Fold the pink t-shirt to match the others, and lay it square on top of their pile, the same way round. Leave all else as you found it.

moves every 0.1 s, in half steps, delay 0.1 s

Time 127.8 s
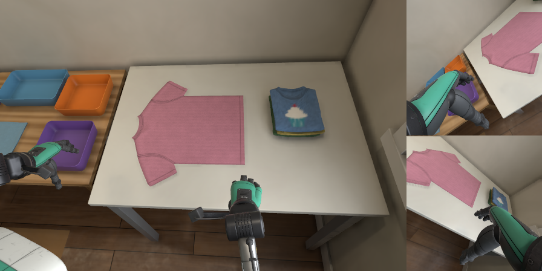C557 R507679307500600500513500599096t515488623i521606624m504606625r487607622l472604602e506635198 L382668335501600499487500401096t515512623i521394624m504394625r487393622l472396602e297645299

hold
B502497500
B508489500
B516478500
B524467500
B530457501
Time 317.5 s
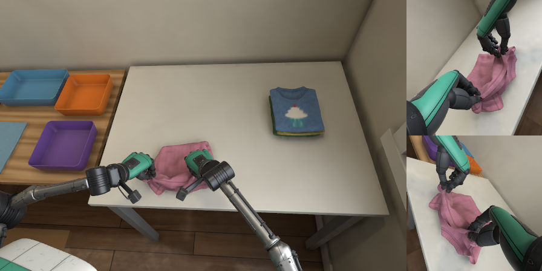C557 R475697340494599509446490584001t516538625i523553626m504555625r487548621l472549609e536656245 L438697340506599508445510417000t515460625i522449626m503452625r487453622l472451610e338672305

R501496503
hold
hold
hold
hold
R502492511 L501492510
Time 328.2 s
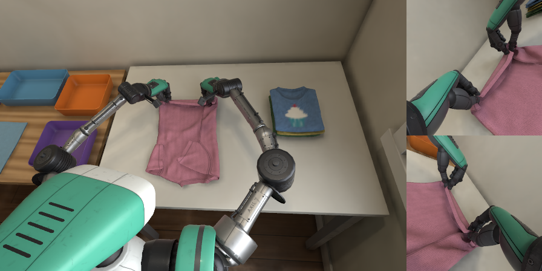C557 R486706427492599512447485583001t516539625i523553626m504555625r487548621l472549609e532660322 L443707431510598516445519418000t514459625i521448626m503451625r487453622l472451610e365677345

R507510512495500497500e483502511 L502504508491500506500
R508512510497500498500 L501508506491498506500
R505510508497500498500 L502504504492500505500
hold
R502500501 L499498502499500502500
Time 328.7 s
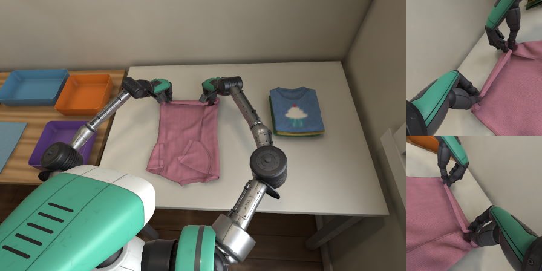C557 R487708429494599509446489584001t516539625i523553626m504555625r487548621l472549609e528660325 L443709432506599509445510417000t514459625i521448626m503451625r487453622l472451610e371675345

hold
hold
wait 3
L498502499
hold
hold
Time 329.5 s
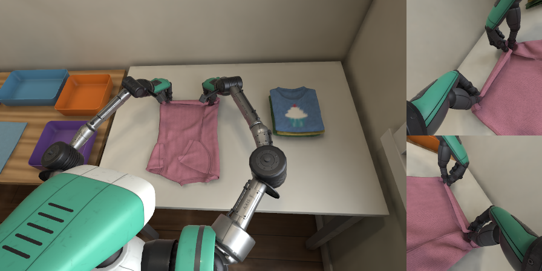C557 R488708429494599509446489584001t516539625i523553626m504555625r487548621l472549609e528660325 L443709432506599509445510417000t514459625i521448626m503451625r487453622l472451610e371675345

L499498502
hold
L500498500
hold
R500500500502500501500t502526488i497486493m500495497r500502501l499503500 L502498501t504474488i499515493m501504497r500497500l500497500
R498498503503500502500t500508495i498501499m500504499r500507500l499511501 L502498504t502493496i500500499m501492500r500493500l499489501
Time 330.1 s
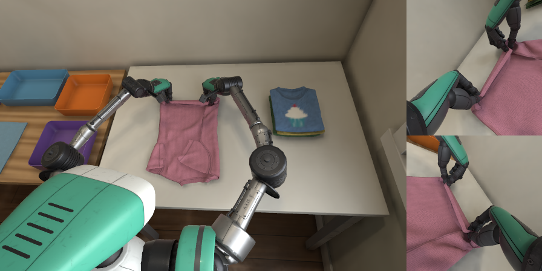C557 R488708429494599509446489584001t516539625i522554626m504556625r487548622l472550609e529660325 L443709432506599509445510417000t515459625i521448626m503451625r487452622l472450610e371675345

R498498506505500503500t499490499i499512499m500511500r499517501l499518501 L504498505t501512499i500487499m501483500r499483500l499484500
R498498506507500504500t499485500i500514500m500512500r500518500l501517500 L504500505t500518500i499489498r500480501l500484500
R499498504507500504500t499482502i500514499m500509501r501513500e506496494 L503500507t500519501i500485499m501487501r501487500l501489499
R498498503507500504500t500492501i500506500l501505499e505494496 L503498507t500509500i500492500m500494500r501494500l501494499
R498498503507500504500m500501500e505496496 L503498507t500502500
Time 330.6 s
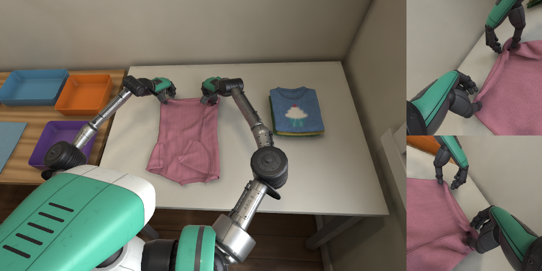C557 R487708430491598514447483583031t515524625i521570625m504569625r487568622l472570610e529660324 L444709434505599508445510417030t515476624i521431625m504431625r488431622l472430609e374675346

R497498505507500504500t500501500i500499500r500501500 L504498505
R498498506507500504500 L504500505i500501500l500499500
R498500506507500504500 L503498507t500499500
R500500507508500505500 L501494513
R502498508508500505500 L500488522
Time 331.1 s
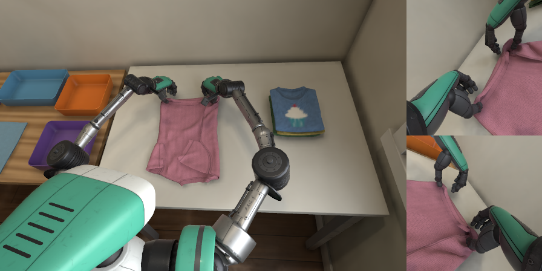C557 R486708432487597520448476582030t515524625i521569625m504569625r488569622l472571609e531662324 L445709436505599508445510417029t515475624i521431625m504431625r488431622l472429609e377674346

R503494509508500505500 L499484523
R505494510509500504500e501498498 L500480519
R508492510511502505500e505496496 L496480509
R507488507510500507500e506498494 L495474504
R508486503508500505500e509500494 L494474501
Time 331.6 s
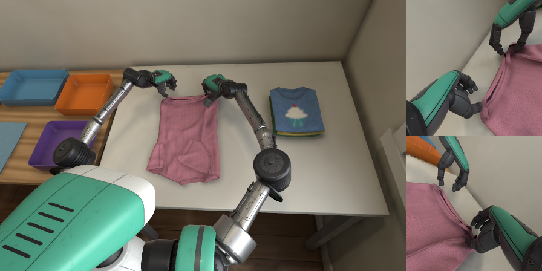C557 R487706435483595528449467580030t515525625i521569625m504569625r488569622l472571609e531662323 L444705440506599508445510417029t515475624i521431625m504431625r488431622l472429609e383670346

R506478502508500505500e510494492 L497470501
R507468497 L496468499
R509456494 L494464498
R510452492 L495472497500502500500
R507458490498498499500 L497486493502506501500
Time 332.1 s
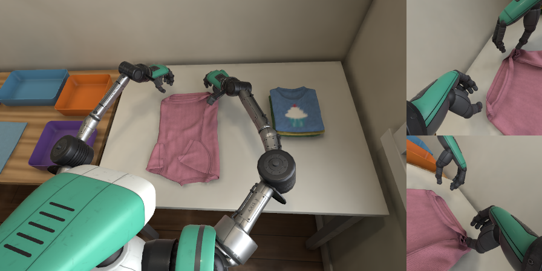C557 R490698435480593532450462578030t515525625i521569625m504569625r488569622l472571609e534659321 L443697440506599509445510417029t515475624i521431625m504431625r488431622l472429609e383666346

R500466486495494497500 L498494492502510504500
R494468480492490495500 L495496492502512504500
R491472470492488495500 L495494492502512504500
R489472462493488493500 L497494491502514504500
R488476452491488492500 L498494489502514504500
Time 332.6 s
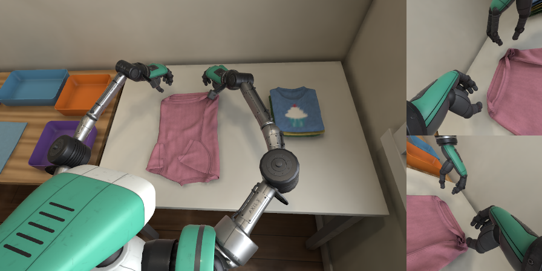C557 R489691428482595525443469576030t515525625i521569625m504569625r488569622l472571609e535655319 L442696438503599510436510424029t515475624i521431625m504431625r488431622l472429609e381667346

R487476446491488492500 L496494488502516504500
R483480441490488493500 L494494487502516504500
R483482439490486493500 L494494487502518504500
R481484437488486492500 L496494488502518504500
R482484436488486492500 L496494488501518506500
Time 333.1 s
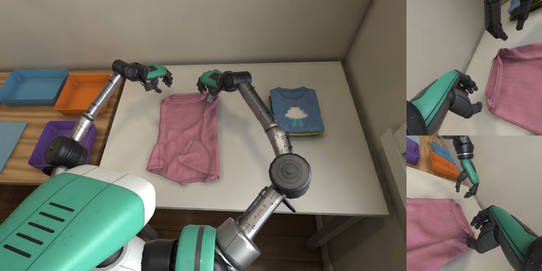C557 R485686415486598517434478572029t515525625i521569625m504569625r488569622l472571609e539650314 L441694435502599512427509433029t515475624i521431625m504431625r488431622l472429609e378667346

R480486439490486493500 L494492487501518506500
R481490442493486493500 L494492487504518505500
R477494447493484493500 L494494487504520505500
R476492449494484494500 L494494487503520507500
R473492449496482495500 L495492485501520506500
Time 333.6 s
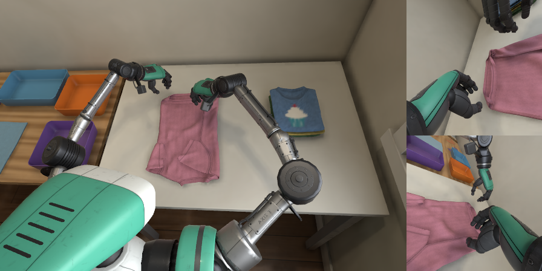C557 R480684399491599508423488563029t515525625i521569625m504569625r488569622l472571609e542647308 L440693432499599515415507448029t515475624i521431625m504431625r488431622l472429609e376667346

R472492448496482495500 L495492485502518504500
R467494448496482495500 L494492487502518504500
R463496450496482495500 L494494487502518504500e493492500
R462496452496482495500 L496492488503518507500
R461494453495482497500 L496494488503516507500
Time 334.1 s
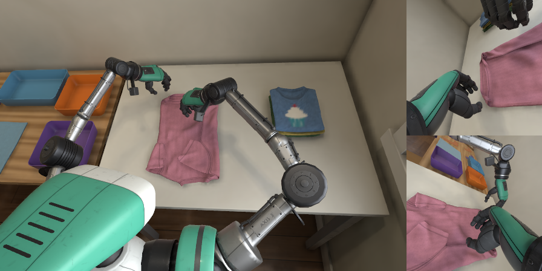C557 R472682386495600505414493550029t515525625i521569625m504569625r488569622l472571609e543645305 L438691429497598517408504462029t515475624i521431625m504431625r488431622l472429609e374666346

R460496455495482497500 L496494488502516504500
R461496458498484496500 L495494490502514504500
R460496459498484496500 L497494491502514504500
R461496460498484496500 L497494491501512503500
R462498463498484496500 L497496491501512503500
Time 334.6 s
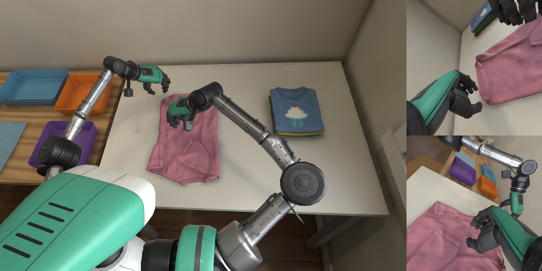C557 R462682375498600501407498537029t515525625i521569625m504569625r488569622l472571609e542643306 L438690426496598520403501474029t515475624i521431625m504431625r488431622l472429609e374666346

R463500466498484496500e490504515 L497496493501510503500
R463500469497486498500e492508516 L499496494
R464502471498488499500 L499498497
R463500473500490500500 L498498499502502501500
R461504475500490500500
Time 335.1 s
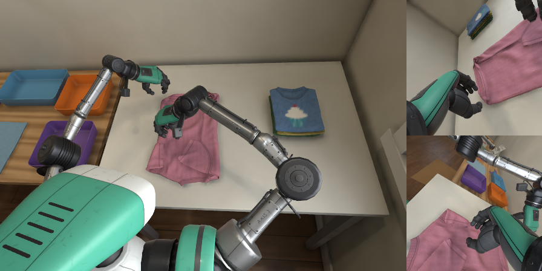C557 R453682367500600500403500526029t515525625i521569625m504569625r488569622l472571609e540643309 L437689426496598520402500479029t515475624i521431625m504431625r488431622l472429609e374665346

R464504479500492500500 L500500500500500500500
R464506481500492500500
R464506481500492500500
R464506481499492502500
R466506483499492502500
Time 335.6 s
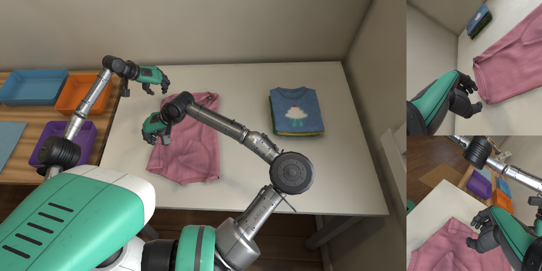C557 R444684362500600500402500519029t515525625i521569625m504569625r488569622l472571609e536641312 L437690426496598520402500479029t515475624i521431625m504431625r488431622l472429609e374665346

R468508486500492500500
R472506489500494500500
R473506490500494500500
R481504492
hold
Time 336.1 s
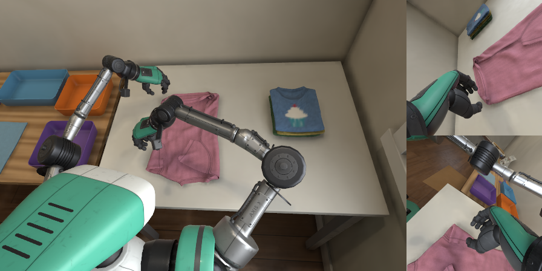C557 R437685359500600500401500513029t515525625i521569625m504569625r488569622l472571609e532640315 L437690426496598520402500479029t515475624i521431625m504431625r488431622l472429609e374665346

hold
hold
B501500500
B506500500
B514500500
B520500500
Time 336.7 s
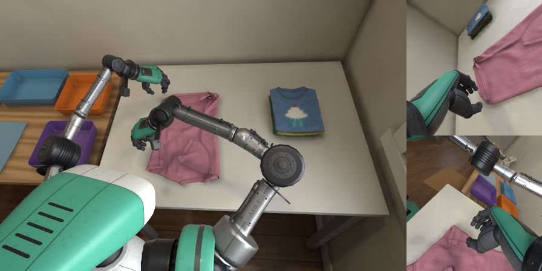C557 R437685361500600500401500513029t515525625i521569625m504569625r488569622l472571609e533640318 L437689427496598521402500479029t515475624i521431625m504431625r488431622l472429609e374665348

B523500500
B522500500
B516500500
B507500500
hold
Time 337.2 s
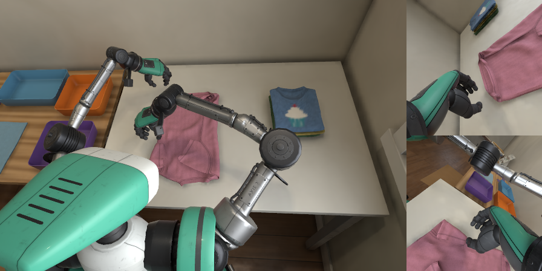C557 R438686371500600499401500514029t515525625i521569625m504569625r488569622l472571609e533641326 L438690437496598520402500479029t515475624i521431625m504431625r488431622l472429609e374665357

R500496493
hold
hold
hold
hold
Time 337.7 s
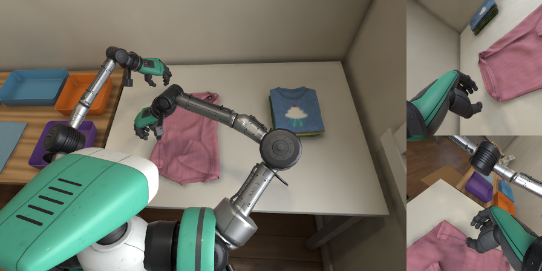C557 R438686371500600500401500514029t515525625i521569625m504569625r488569622l472571609e533641326 L438690437496598520402500479029t515475624i521431625m504431625r488431622l472429609e374665357

hold
R499502494 L501500496501494498500t500495500i500504500m500505500r500506500l500506500
R497506491500498500500 L503500495499488497500t500490500i500510500m500510500r500512500l500512500
R497508486 L504502491499482497500t500490500i500510500m500511500r500506500l500508500
R497506483500498500500 L505500489501480496500t500494499i500502500m500501500r500503500
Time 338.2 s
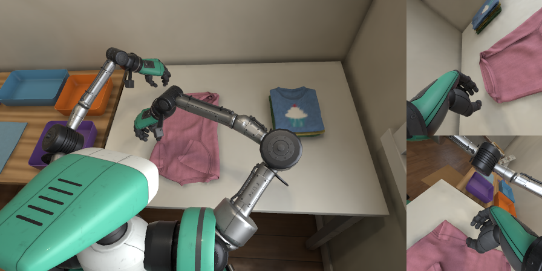C557 R437686369500600500401500513029t515525625i521569625m504569625r488569622l472571609e534641326 L438690436495598520404501472012t515467624i521440625m504440625r487440622l472438609e372667357

R496508481500498500500 L505500489502478494500t500501500i500501500m500501500r500503500l501502500
R494508480 L505498489502478494500t500501500
R495510478500496500500 L506502487501476496500t501490497i500507498m500504499
R495510478 L506504487501474496500t500499500i500501500m500501500
R495510478500496500500 L506502487502472494500t500499500i500501500
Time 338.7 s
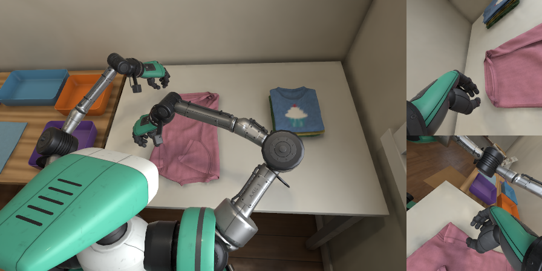C557 R436689364500600500401500510029t515525625i521569625m504569625r488569622l472571609e535641325 L440690433495598520412506453003t516461623i521444624m504442624r487442622l473440609e365670356

R495510478 L505502489500470493500t500493498i500504499m500502500
R495510478500496500500 L505502489500470493500t500502500i500499500m500499500
R496510481 L505504489502470494500t500496499i500502500m500502500
R495510482 L506506487502468494500t499505502i500498501m500500501
R497508483500498500500 L505506489500468493500t500500501m500501500e491498499
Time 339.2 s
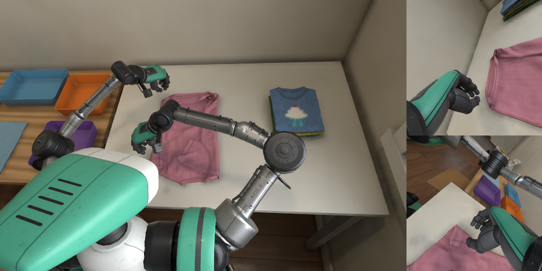C557 R435692359500600500400500508029t515525625i521569625m504569625r488569622l472571609e535641324 L441691430496598520428511431002t515460623i521444625m504443625r487442622l473440609e362671355

R497506483 L504506491500468493500t501493498i500504499m500503499
R497504486500498500500 L504506493502466494500t500502501i500499501m501500500
L505508492502466494500i500498501m500499501
L505510492503468492500
L503510492503468492500
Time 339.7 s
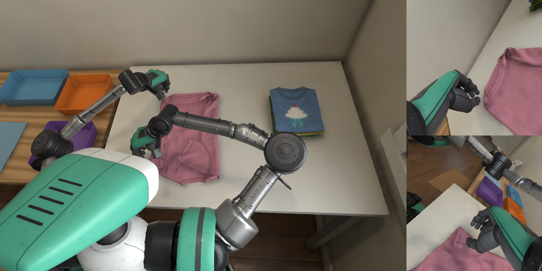C557 R435693356500600500400500507029t515525625i521569625m504569625r488569622l472571609e536641324 L442693428496598519449515415004t515462624i521443626m504443625r487442622l473440609e361671355

L503512492500468493500
L502512494500468493500
L502512497502468494500
L502512497502468494500
L502512497501470496500e518498502
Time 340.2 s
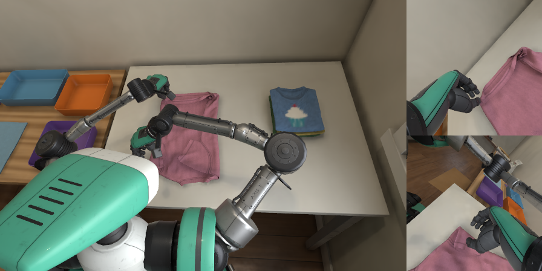C557 R434693356500600500400500507029t515525625i521569625m504569625r488569622l472571609e536641324 L443696427497598520479519404006t515463624i521443626m504443626r487442622l473440609e365674356

L501512498501472496500e518496502
L501512498501474496500
L501520498501474496500
L500528500501474496500
L500536500501478496500
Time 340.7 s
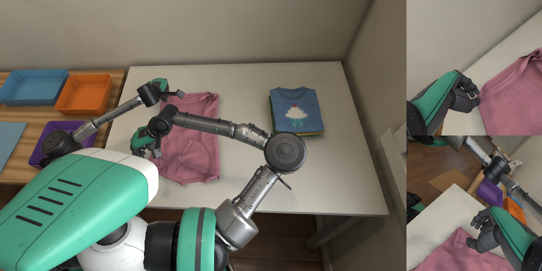C557 R434693356500600500400500507029t515525625i521569625m504569625r488569622l472571609e536641324 L443701427497598519503519402006t515463624i521443626m504443626r487442622l473440609e369675356

L498540499501480496500
L500540500499482497500
L500536500501484498500
L501522498501490498500
hold
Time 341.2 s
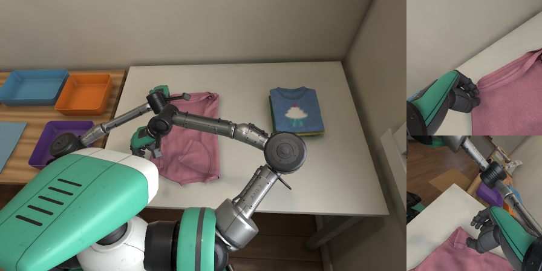C557 R435693356500600500400500507029t515525625i521569625m504569625r488569622l472571609e536641324 L443710427496598519517519403006t515463624i521443626m504443626r487442622l473440609e372679356

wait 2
L500500500
hold
L500502500
L500502500
L500502500
L500502500
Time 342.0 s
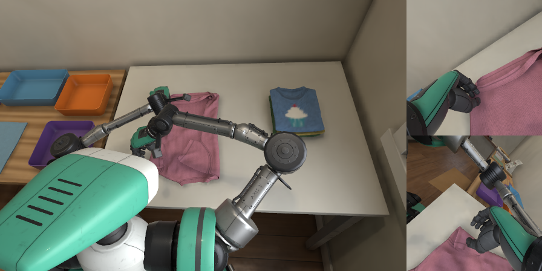C557 R434693356500600500400500507029t515525625i521569625m504569625r488569622l472571609e536641324 L443711427497598519518519404006t515463624i521443626m504443626r487442622l473440609e372679356

L500504500
hold
L500502500
L500502500
hold
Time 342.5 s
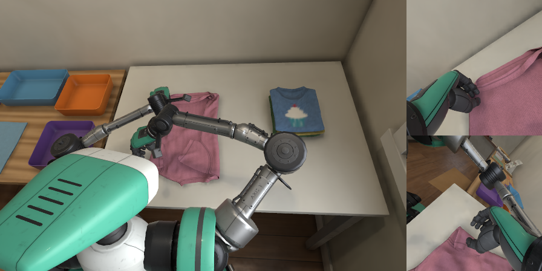C557 R434693356500600500400500507029t515525625i521569625m504569625r488569622l472571609e536641324 L443712427497598519518519404006t515463624i521443626m504443626r487442622l473440609e372680356

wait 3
L500500500
L500502500
hold
L500502500
L499502502
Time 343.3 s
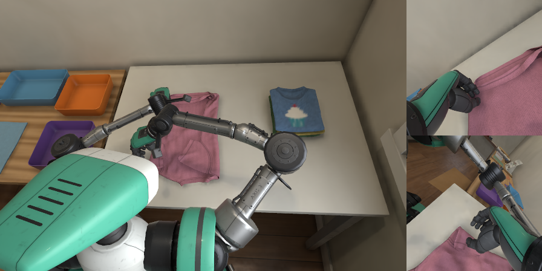C557 R434693356500600500400500507029t515525625i521569625m504569625r488569622l472571609e536641324 L443712427497598519518519404006t515463624i521443626m504443626r487442622l473440609e372680356

L499504502
hold
L500504500
hold
hold
R500500500
hold
Lt500502501
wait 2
L498502503496500499500t500509500i500495499m500495499r500495500l500495500
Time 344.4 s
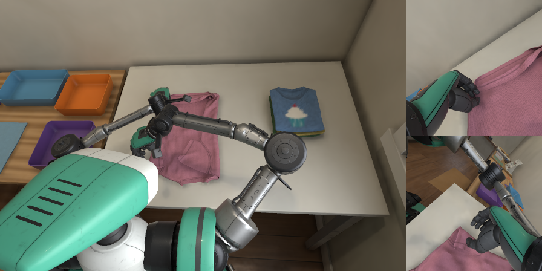C557 R434693356500600500400500507029t515525625i521569625m504569625r488569622l472571609e536641324 L443713427497598519518519404005t515462624i521443626m504443626r487442622l473440609e372680356

L498504506491500499500t500516500i500490500m500490500r500492499l500489500
L497504508489500498500t500524499i500485500m500486500r500487500l500489500
L498504506491500499500t501529498i500483500m500484500r500485500l500486501
L498504506493500500500t501532498i500483500m500483500r500482500l500484500
L498504506493500500500t501533496i500483500m500481500r500486501l500482499
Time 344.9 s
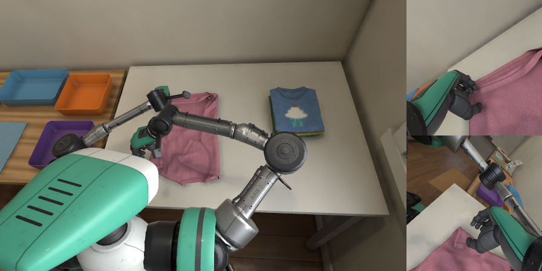C557 R434693356500600500400500507029t515525625i521569625m504569625r488569622l472571609e536641324 L443713429498599513518513402045t515485623i521424625m504425625r487426622l473423610e374679356

L498506506t501530495i500483500m500482500r500481500l500485497
L498506506496500499500t501524496i500488500m500487500r500485500l500491497
L498502506t501513498l500494498
L498500506498500499500t500502500i500498500r500497499
L500500507498500499500t500495502
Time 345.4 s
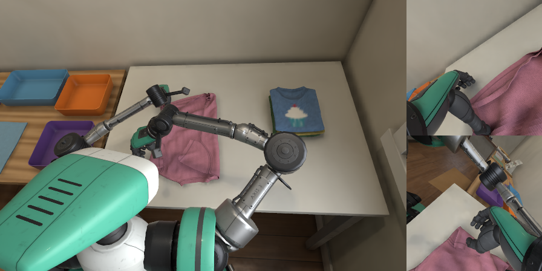C557 R434693356500600500400500507029t515525625i521569625m504569625r488569622l472571609e536641324 L442713430498600508518508402096t516523618i521404626m504403626r487403622l473405607e376679356

L500500507t500491503
L498498506498500499500t499490503
L498500506t499491502
L497500508t499493501
L498500506500500500500
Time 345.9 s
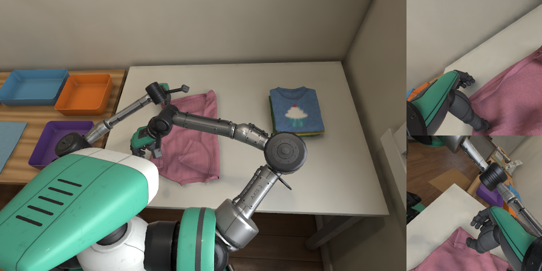C557 R435693356500600500400500507029t515525625i521569625m504569625r488569622l472571609e536641324 L442713432499600506518506402094t515512621i521403626m504403626r487403621l472402606e376679356

L498500506t499496501
L500500507497500501500t500496501
L499500509
L498500506t500497501
L498500506t500497501
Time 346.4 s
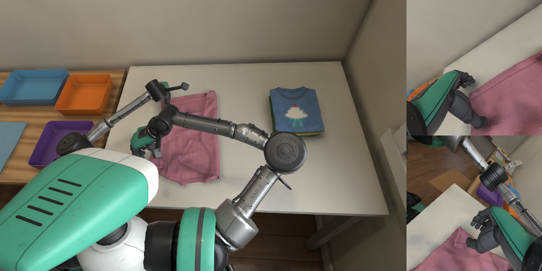C557 R435693356500600500400500507029t515525625i521569625m504569625r488569622l472571609e536641324 L442713434499600504518505402088t515506623i521403626m504403626r487403621l472402606e378678356

L498500506t500497501
L498502506t500497501
L498502506500500500500t500497501
L497502508
L499502509t501496501
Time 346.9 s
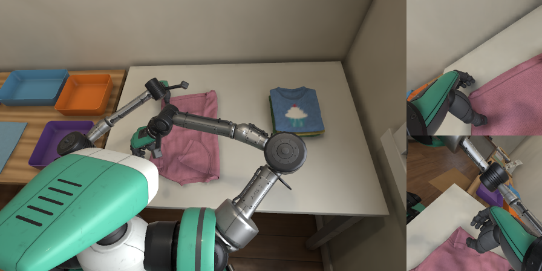C557 R435693356500600500400500507029t515525625i521569625m504569625r488569622l472571609e536641324 L441713435499600504518504402086t514504624i521403626m504403626r487403621l472402606e379678356

L500502507500500500500
L498502506t501496501
L498502506
L498502506500500500500t501497500
hold
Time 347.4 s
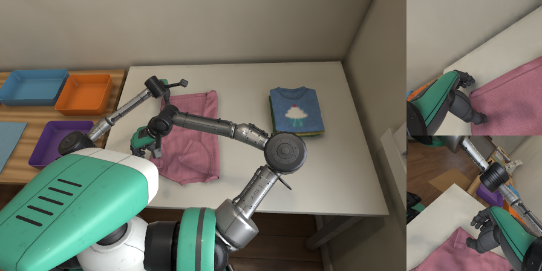C557 R434693356500600500400500507029t515525625i521569625m504569625r488569622l472571609e536641324 L441713437499600504518504402084t515502624i521403626m504403626r487403621l472402606e380677356

hold
hold
hold
R497502501t500502500i500499500r500499500l500499500 L500490500t500493501i500503500m500503500r500505500
Rt500506499i500497499m500499500 L500480500t500488501i500509500m500509500r500510500l500504502
R496502499501502498500t500501500i500499500 L500472500t500487500i500511500m500512500r500513500l500507503
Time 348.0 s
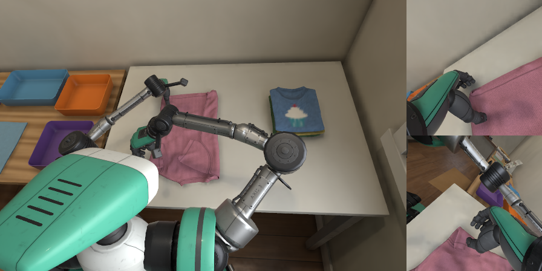C557 R434693356500600500400500507028t515526624i521569625m504569625r488569622l472571609e535641324 L441712437499600503518503402078t515498625i521406626m504405626r487406621l472403606e380677356

R496502499499502497500t500499500 L501472498t500490500i500511500m500512500r500513500l500508503
R494504498 L499478497500506500500t500491500i500511500m500512500r500512500l500511502
R494504501499502497500 L498486499500514500500t500491500i500511500m500512500r500512500l500512501
R494504501 L497492501502520501500t500492500i500512500m500512500r500512500l500511500
R493504500499502497500 L496492499502522501500t500491500i500512500m500511500r500506500l500510499
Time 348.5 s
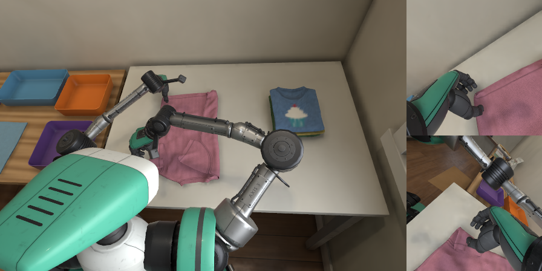C557 R433694356502600500400502508027t515526624i521568625m504568625r488568622l472571609e534640325 L441707437499600504512504401041t515481625i521424626m504425626r487427621l472420610e380675357

R494506498499502497500 L497492498500524500500t500492500i500506500m500506500r500505500l500510500
R494506501 L496490499499526502500t500496500i500504500m500504500r500503500l500505500e476494501
R494506501501502498500 L497490498501528503500t500499499i500502499l500504500
R494506501499504497500 L494490498501528503500t500495498i500505499m500503499
R493506500 L497492498500530500500t500498500i500501500m500500499
